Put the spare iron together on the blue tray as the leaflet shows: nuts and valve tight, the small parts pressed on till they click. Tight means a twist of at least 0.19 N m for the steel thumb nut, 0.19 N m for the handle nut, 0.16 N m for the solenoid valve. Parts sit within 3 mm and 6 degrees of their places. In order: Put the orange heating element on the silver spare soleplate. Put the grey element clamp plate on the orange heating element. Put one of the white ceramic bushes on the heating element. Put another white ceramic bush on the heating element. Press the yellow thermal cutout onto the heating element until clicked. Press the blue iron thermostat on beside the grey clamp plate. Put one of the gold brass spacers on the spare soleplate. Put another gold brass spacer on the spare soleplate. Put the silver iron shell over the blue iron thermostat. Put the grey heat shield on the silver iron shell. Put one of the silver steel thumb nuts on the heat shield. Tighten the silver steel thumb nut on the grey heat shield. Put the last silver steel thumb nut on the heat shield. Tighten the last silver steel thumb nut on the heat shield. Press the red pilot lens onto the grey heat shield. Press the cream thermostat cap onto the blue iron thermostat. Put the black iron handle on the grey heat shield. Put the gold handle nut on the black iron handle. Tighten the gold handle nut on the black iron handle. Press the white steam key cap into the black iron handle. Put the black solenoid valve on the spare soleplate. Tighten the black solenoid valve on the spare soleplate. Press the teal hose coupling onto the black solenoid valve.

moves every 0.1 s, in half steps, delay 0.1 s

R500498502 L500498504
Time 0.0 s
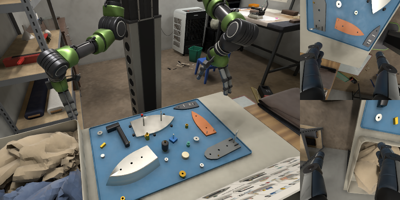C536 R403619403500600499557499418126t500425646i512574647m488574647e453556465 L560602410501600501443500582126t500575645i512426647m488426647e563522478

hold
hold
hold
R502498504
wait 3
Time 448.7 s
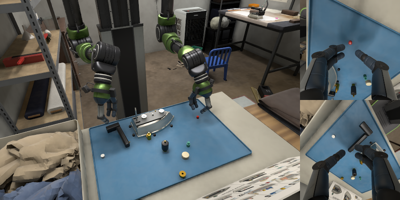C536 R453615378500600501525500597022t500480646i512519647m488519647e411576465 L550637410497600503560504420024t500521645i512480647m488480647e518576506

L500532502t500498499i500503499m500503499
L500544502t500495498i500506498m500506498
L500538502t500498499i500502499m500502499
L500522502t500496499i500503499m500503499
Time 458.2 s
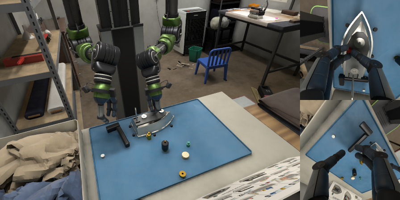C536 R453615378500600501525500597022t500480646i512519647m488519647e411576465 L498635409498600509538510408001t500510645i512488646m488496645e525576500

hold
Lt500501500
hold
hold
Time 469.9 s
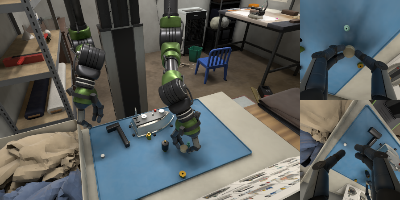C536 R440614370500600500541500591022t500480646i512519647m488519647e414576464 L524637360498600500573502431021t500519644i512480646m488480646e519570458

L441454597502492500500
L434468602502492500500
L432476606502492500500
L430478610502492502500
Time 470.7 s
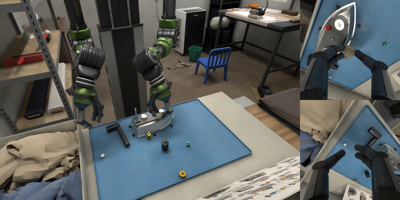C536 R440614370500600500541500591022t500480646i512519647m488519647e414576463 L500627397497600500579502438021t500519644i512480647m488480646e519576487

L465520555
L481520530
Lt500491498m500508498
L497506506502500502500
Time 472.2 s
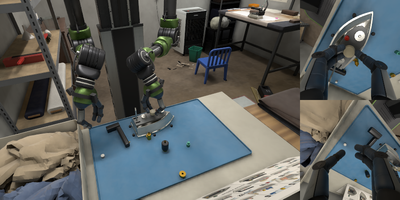C536 R440614370500600500541500591022t500480646i512519647m488519647e414576463 L497632402497600502580504440021t500519645i512481646m488480646e521577490

L500508502
L502506502
hold
hold
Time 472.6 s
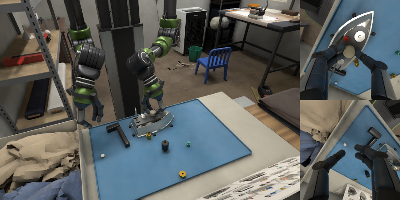C536 R440614370500600500541500591022t500480646i512519647m488519647e414576463 L497633402497600501580504440021t500519645i512481646m488481646e521577490

L500500502
L498496504
hold
L500500504
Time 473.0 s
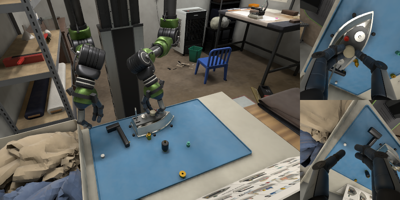C536 R440614370500600500541500591022t500480646i512519647m488519647e414576463 L497632402497600501580504440021t500519645i512481646m488481646e521577491

L500504502
L500506502
hold
hold
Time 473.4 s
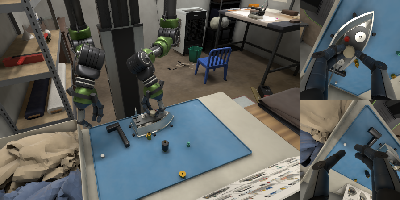C536 R440614370500600500541500591022t500480646i512519647m488519647e414576463 L497633402497600501580504440021t500519645i512481646m488481646e521577491

hold
L500504500
L500510500
hold
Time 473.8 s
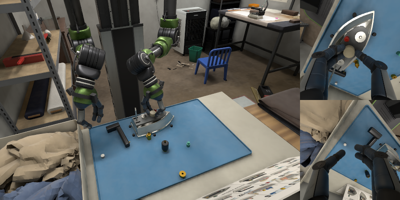C536 R440614370500600500541500591022t500480646i512519647m488519647e414576463 L497634402497600502580504440021t500519645i512481646m488481646e521577490

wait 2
Lt500493498i500507498m500506498
Lt500498499i500502499m500502499
Lt500501500i500499500m500499500
Lt500502500i500498500m500498500
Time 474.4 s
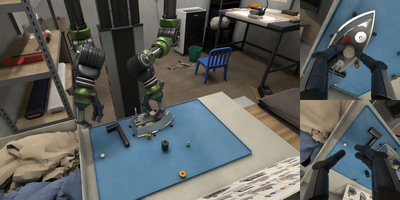C536 R440614370500600500541500591022t500480646i512519647m488519647e414576463 L497634402497600501580504440022t500519645i512480646m488480646e521577490

Lt500503500i500497500m500497500
Lt500504500i500497500m500497500
Lt500504500
Li500499500
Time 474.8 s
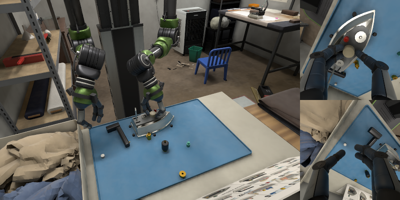C536 R440614370500600500541500591022t500480646i512519647m488519647e414576463 L497635402497600501580504440029t500523645i512476647m488477646e521577490

L500498504
L500492504t500501500
L500484504
L498476504498500498500
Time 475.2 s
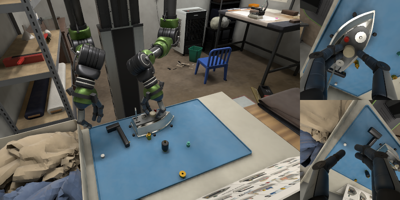C536 R440614370500600500541500591022t500480646i512519647m488519647e414576463 L497634402497600501580504440032t500525645i512476647m488476647e521577491

L496474504495500493500
L496482504
L498490504
hold
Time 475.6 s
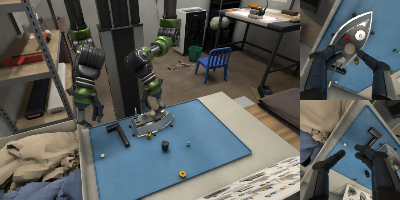C536 R440614370500600500541500591022t500480646i512519647m488519647e414576463 L496630402499600499580500440032t500525645i512476647m488476647e521577491

hold
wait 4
Lt500495500i500505500m500505500
L502498502
L504500502i500505500m500505500
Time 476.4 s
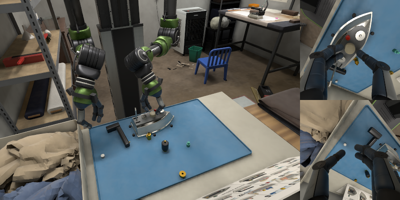C536 R440614370500600500541500591022t500480646i512519647m488519647e414576463 L496630402499600499580500440024t500521645i512480647m488480647e521577491

L504502502t500495500i500505500m500505500
L502504502t500495500i500505500m500505500
L502504502t500495500i500505500m500505500
L502504502t500495500i500505500m500505500
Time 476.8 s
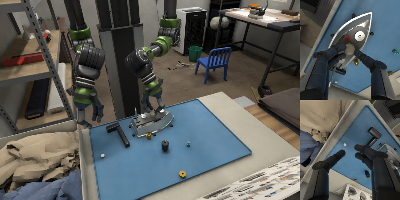C536 R440614370500600500541500591022t500480646i512519647m488519647e414576463 L497631402499600499580500440014t500516645i512485647m488485647e521577491

L500506502t500495500i500505500m500505500
L500506502t500495500i500501500m500505500
L502508502t500495500m500506500
L504510500t500499500i500499500
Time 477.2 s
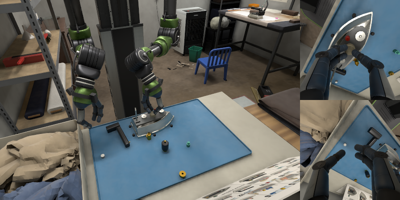C536 R440614370500600500541500591022t500480646i512519647m488519647e414576463 L496631402499600499580500440009t500512646i512486647m488487648e521577491

L504512502t500500499m500507499
L502500502m500507499
hold
Lm500507499
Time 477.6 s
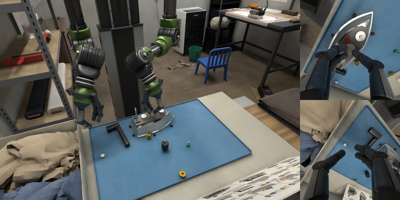C536 R440614370500600500541500591022t500480646i512519647m488519647e414576463 L496631403499600499580500440008t500512645i512485647m488490648e521577491

Li500502499m500503499
Lt500497499i500504498m500504498
Li500504499
Lt500497499i500503499m500504498
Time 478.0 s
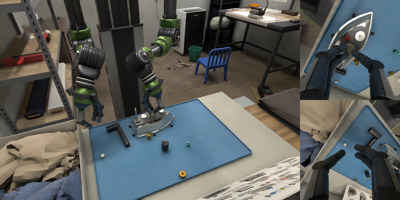C536 R440614370500600500541500591022t500480646i512519647m488519647e414576463 L497631402499600499580500440003t500511644i512488646m488492646e521577491

L502494502t500494498i500505499m500506498
L500488502t500492497i500506498m500507498
L500486502i500506498m500506498
Lt500495498m500505498
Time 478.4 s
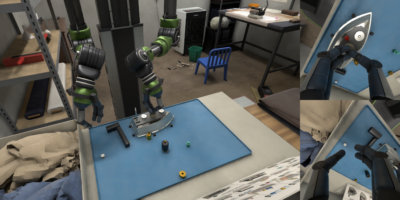C536 R440614370500600500541500591022t500480646i512519647m488519647e414576463 L497630402499600499580500440000t500505643i512494644m488497645e521577491

Lt500501503i500500502m500499502
hold
Lt500500502i500501502
Rt500498500i500502500m500502500 L502498502t500501500i500499500
R508506505500506500500t500493500i500507500m500507500 L512484503500498500500t500496498i500503499m500505498
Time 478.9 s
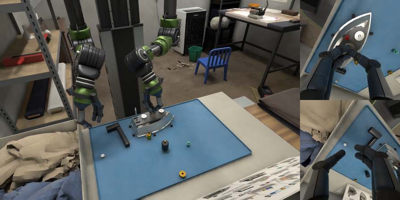C536 R440614370500600500541500591022t500480646i512519647m488519647e414576463 L497629402499600499580500440000t500506645i512494646m488495647e521577491

R519516510500514500500 L528466507500496500500t500492496i500506497m500508496
R533532517500526500500 L561454512500484500500t500490495i500508497m500509496
R544544522498534500500 L595456517500472500500t500491496
R552550525498540500500 L619462521500462500500
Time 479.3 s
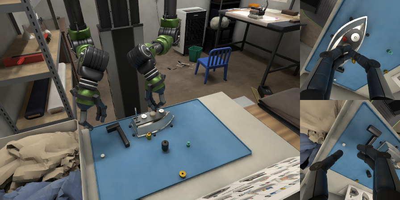C536 R443618372500600500550500586035t500473646i512525647m488526647e414576462 L503624403499600499583500444000t500503644i512496645m488497646e522577494

R554552525500542500500 L627468522500460500500i500505498m500507497
R554552525500542500500 L628468524500458498500
R552554523500542500500 L626466526500458498500
R552554521500542500500 L620466527500458498500
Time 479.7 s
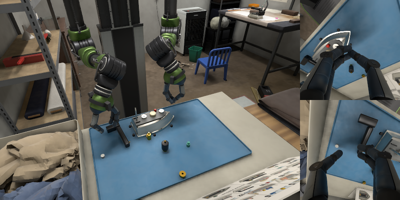C536 R454628376499600500573501569036t500473646i512526647m488526647e416576457 L528617408499600499595501469000t500503644i512496645m488497646e523576498

R550552521500542500500 L612470524500462498500
R547548518500538498500 L593476519500468498500
R537544515500532498500 L571484513500478498500
R525534512500522500500 L543490508502486498500
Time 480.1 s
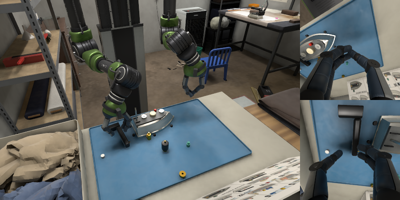C536 R462636379499600499586501552036t500473646i512526647m488526647e420577452 L544613411499600498599501487000t500503644i512496645m488497646e521576498

R513524509 L520496504
R503514506 L504498502500498498500
R500506502500500498500
hold
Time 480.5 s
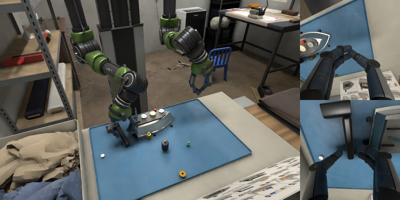C536 R464641380499600499589501546036t500473646i512526647m488526647e422576451 L548612411499600499600500491000t500503644i512496645m488497646e521576497

hold
hold
hold
hold
R498508502
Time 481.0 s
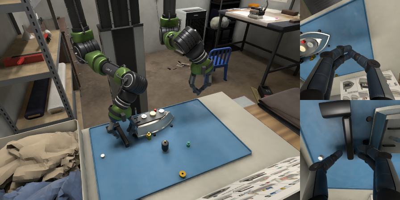C536 R464641380500600499589500546036t500473646i512526647m488526647e422576451 L548613411500600499600500491000t500503644i512496645m488497646e521576498

R496518500500502500500
R496528500
R498530500
R498530502
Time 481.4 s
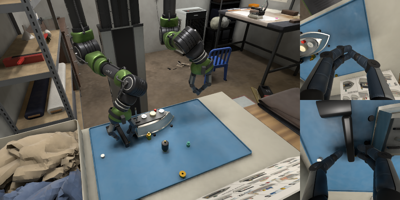C536 R464646380500600500589500545036t500473646i512526647m488526647e422576450 L548612411500600499600500491000t500503644i512496645m488497646e521576498

R498526504
R498520504
R498514502
hold
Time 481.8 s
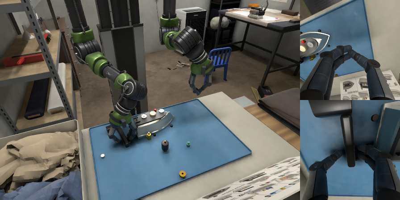C536 R464649380500600500589500545036t500473646i512526647m488526647e422576450 L548612411500600499600500491000t500503644i512496645m488497646e521576498

hold
hold
Rt500509500i500491500m500491500
Rt500513500i500488500m500488500
Rt500513500i500488500m500487500
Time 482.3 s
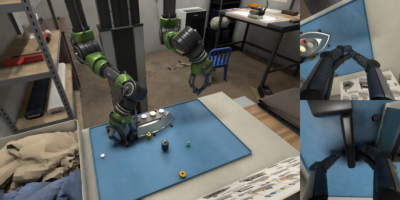C536 R464649380500600500589500545029t500477646i512522647m488524647e422576450 L548612412500600499600500491000t500503644i512496645m488497646e521576497

R498502500500500500500t500503499i500498499m500497499
Rt500510495i500492496m500494497
R498502502t500519490i500485493m500487494
Rt500523488i500481492m500482493
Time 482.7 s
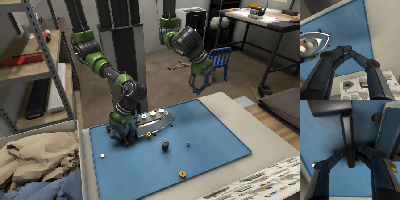C536 R464650380500600500589500545018t500484645i512518646m488519646e422576450 L548613412500600499600500491000t500503644i512496645m488497646e521576497

Rt500521489
Rt500520490i500480492m500482493
hold
hold
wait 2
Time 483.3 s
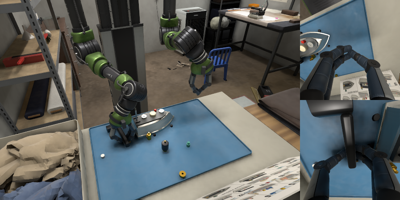C536 R464650380500600500589500545016t500485644i512518646m488518646e422576450 L548612411500600499600500491000t500503644i512496645m488497646e521576498

R498500502
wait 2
R498484500 Lt500496498i500502499m500504498
R498462500500498500500 L498498500500500498500t500509501i500491501m500492500
R504430500502488500500 L492494497495506491500t500520501i500479501m500483500
R512404505504476498500 L481488492488514483500t500525502m500478501
R539388510508458497500 L467478485479524470500t500520501i500481501m500479501
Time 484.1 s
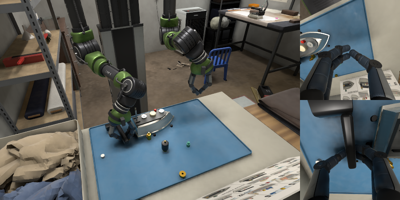C536 R464642380500600500588500548016t500485644i512518646m488518646e421576451 L548612411502600498599497489012t500515645i512484646m488488646e521576499

R567386514510444497500 L458472478471532461500i500489500
R599400515512434497500 L452466475466538455500t500505500
R619418515512430497500 L450464473464540451500
R631428518514430495500 L450464473463542448500
